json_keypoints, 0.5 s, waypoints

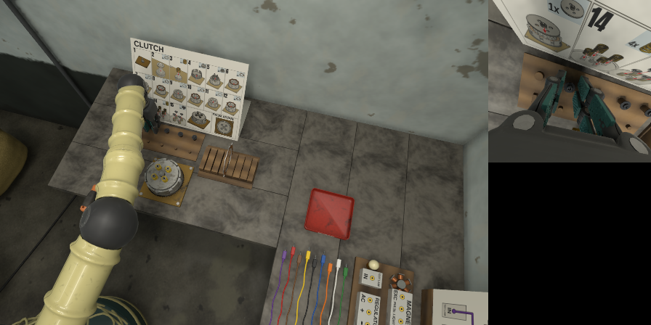R 956 -4 34, 0 0 -100, 20 -98 0, 25. Base. Camera 543 -581 1071, 37 17 -91, 41 -91 0
{"arm": {"points": [956.5, -4.1, 154.3, 951.9, 17.5, 34.2, 960.7, -26.2, 34.3]}, "base": [0.0, 0.0, 0.000]}

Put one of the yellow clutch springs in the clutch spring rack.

{"arm": {"points": [954.2, -6.4, 171.7, 949.4, 16.7, 51.6, 958.8, -30.0, 51.7]}, "base": [0.1, 0.1, 0.000]}
